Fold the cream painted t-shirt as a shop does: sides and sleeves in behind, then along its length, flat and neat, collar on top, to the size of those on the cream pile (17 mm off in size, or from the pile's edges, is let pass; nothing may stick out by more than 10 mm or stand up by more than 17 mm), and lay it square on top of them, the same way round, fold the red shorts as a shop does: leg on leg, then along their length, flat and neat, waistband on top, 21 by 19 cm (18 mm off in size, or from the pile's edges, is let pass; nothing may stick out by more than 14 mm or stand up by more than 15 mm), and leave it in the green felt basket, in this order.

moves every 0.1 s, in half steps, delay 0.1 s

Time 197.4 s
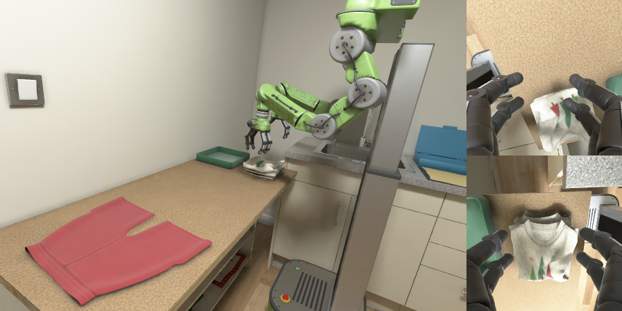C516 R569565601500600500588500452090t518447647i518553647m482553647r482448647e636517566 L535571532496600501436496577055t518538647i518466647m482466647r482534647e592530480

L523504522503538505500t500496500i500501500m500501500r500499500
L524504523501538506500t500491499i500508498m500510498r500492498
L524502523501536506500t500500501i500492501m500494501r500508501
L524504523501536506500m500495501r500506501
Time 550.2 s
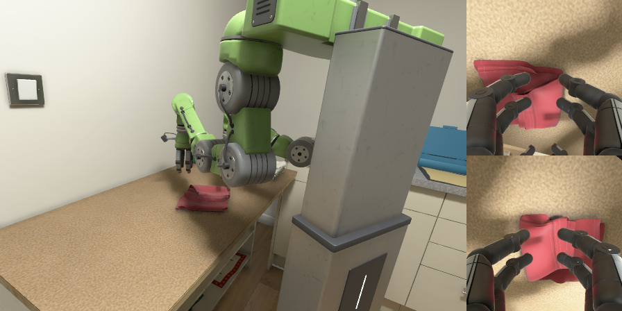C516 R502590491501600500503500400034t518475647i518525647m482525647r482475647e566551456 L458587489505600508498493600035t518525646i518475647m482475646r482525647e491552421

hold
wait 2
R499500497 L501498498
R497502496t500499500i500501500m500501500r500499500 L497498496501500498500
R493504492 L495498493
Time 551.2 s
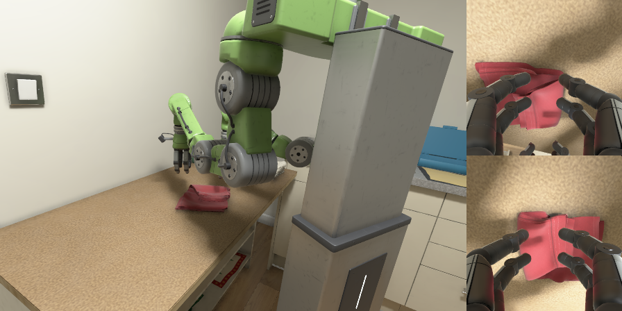C516 R499591489501600500503500400038t518473647i518527647m482527647r482473647e564552456 L456587487508599511497490599035t518525646i518475647m482475646r482525647e490553419

R481516476502500501500t500498500i500502500m500502500r500498500 L484498484506500497500
R481520473i500502500m500502500 L484498484507502495500
R482522471502500501500t500498500i500502500m500502500r500498500 L485500485507502495500
R482526471503500502500i500502500m500502500 L485498487506500497500e495500488
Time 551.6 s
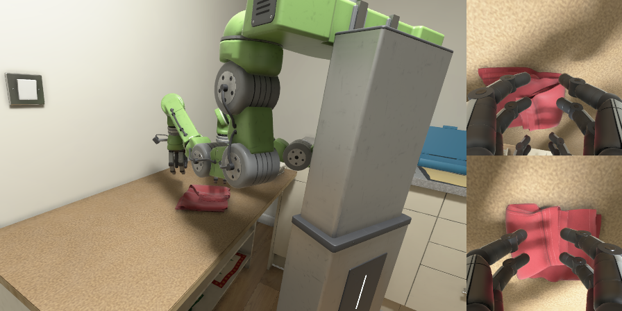C516 R495594484501600501503501400042t518471647i518529647m482529647r482471647e562554454 L453587484510598515498486599035t518525646i518475647m482475646r482525647e489554417

R483526470 L485498487506500497500
R487528474502500501500 L487498486506500497500
R490528481502500501500 L492500489
R494528485502500501500 L495500493503500499500
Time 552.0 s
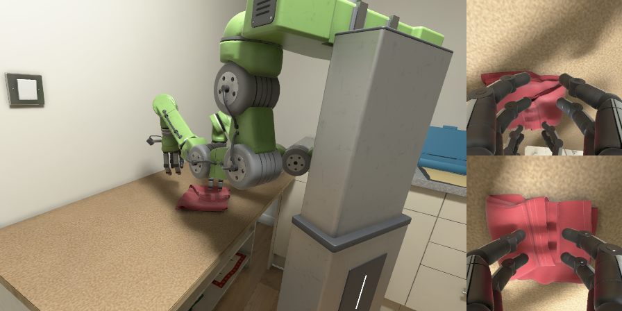C516 R491601478501600503503503400045t518470647i518530647m482530647r482470647e561559452 L450587482513597520497480598035t518525646i518475647m482475646r482525647e488554415

R498526492 L497498496503500499500
R500524496502500501500 L499498497
R502524497
R502522497
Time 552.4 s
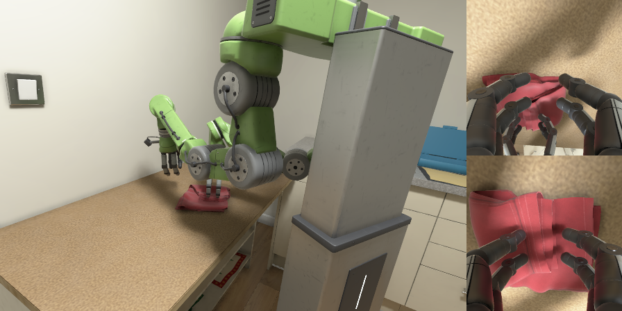C516 R490606477501600504503504400045t518470647i518530647m482530647r482470647e561562451 L449587481514597521497479598035t518525646i518475647m482475646r482525647e488554414

R502520497
R501516498
R503512499
R503508499
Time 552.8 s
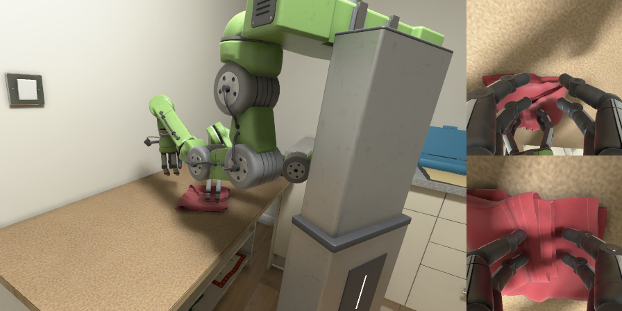C516 R490611476501600504503504400045t518470647i518530647m482530647r482470647e561564451 L449587481514597521497479598035t518525646i518475647m482475646r482525647e488554414

hold
hold
hold
R503502499
Rt501499499
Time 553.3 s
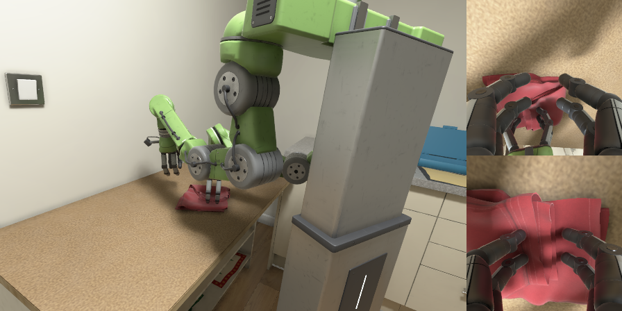C516 R490611476500600504503504400045t518470647i518530647m482530647r482470647e562564451 L449587481514597521497479598035t518525646i518475647m482475646r482525647e488554414

R503502499r500499500
R503504499
hold
hold
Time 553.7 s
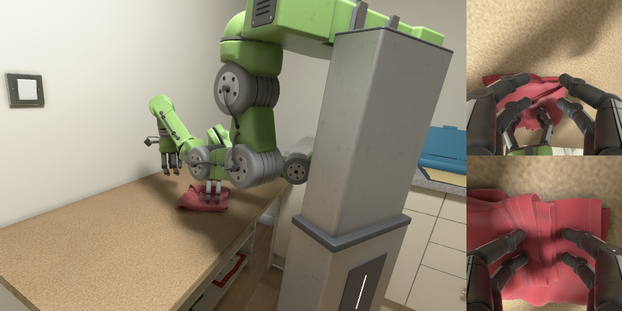C516 R490612476500600504503504400045t519469646i518530647m482530647r482469646e562565451 L449587481514597521497479598035t518525646i518475647m482475646r482525647e488554414

R502502501i500499500m500498500r500501500
R503504504t499509499i500485496m500485496r500514497
R502504505t499519495i500471490m500471490r500528491
R502502505t500525491i500464484m500464484r500536485
R503502504t500522492i500471487m500471487r500530487
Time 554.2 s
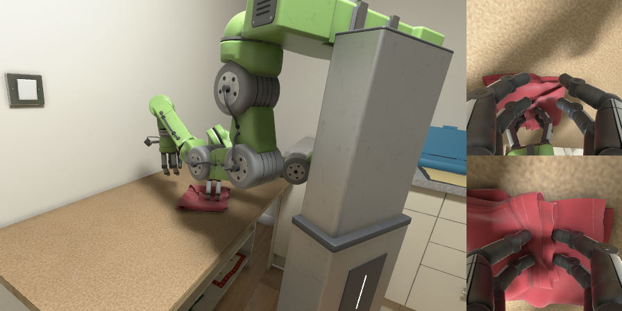C516 R490612477500600504503504400010t518483643i518509640m482509640r482489641e561565451 L449587481514597521497479598035t518525646i518475647m482475646r482525647e488554414

R503502504t500513496i500485495m500485495r500517494
R503502506t500506500i500495501m500489498r500511498
R503502506t500503501i500499502m500493500r500506500
R503504506t500502501i500500502m500494500r500505500
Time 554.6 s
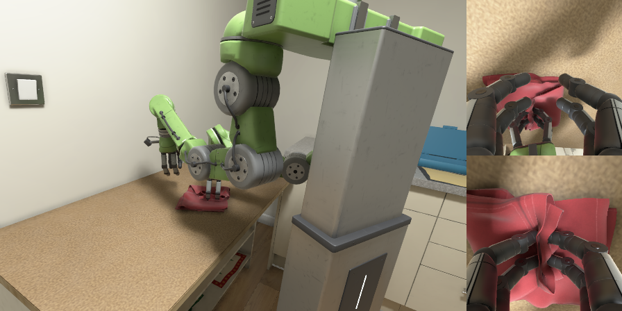C516 R490612478500600504503504400002t518487643i518505641m482510643r482490642e561565452 L449587481514597521497479598035t518525646i518475647m482475646r482525647e488554414

R502506508t500501501i500501502m500496500r500503500
R502506508i500501501m500497499r500502500
R502504508t500498501i500504502m500500501r500498501
R503504506t500495503i500509504m500505503r500494504
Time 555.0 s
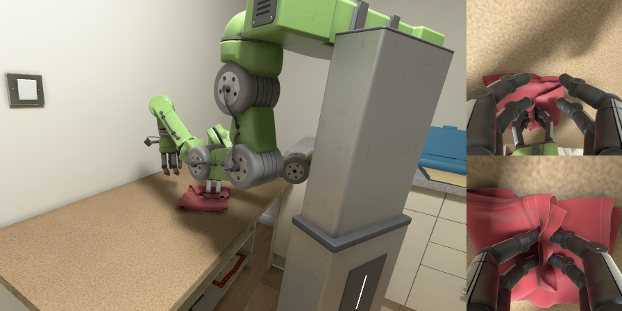C516 R490612479500600504503504400005t518488644i518509643m482512645r482490643e561565452 L449587481514597521497479598035t518525646i518475647m482475646r482525647e488554414

R503504506i500509504m500505502r500493504
R503504506t500496502i500503502m500501501r500496502
R503506506t500507497i500487495m500486494r500510496
R503506506t500516493i500473487m500473487r500523489
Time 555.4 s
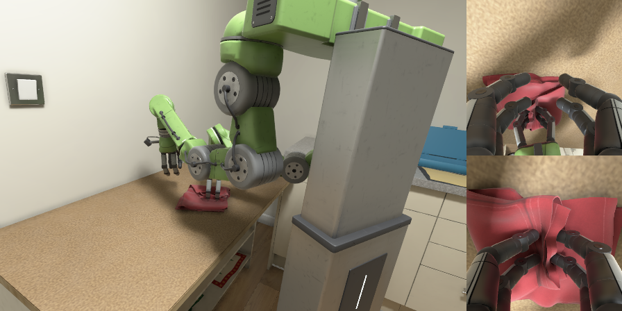C516 R490612480500600504503504400009t518488645i518513646m482514646r482489645e561564453 L449587481514597521497479598035t518525646i518475647m482475646r482525647e488554414

R502504508t500521489i500467481m500466480r500530483
R503504506i500471483m500470483
R504506505
hold
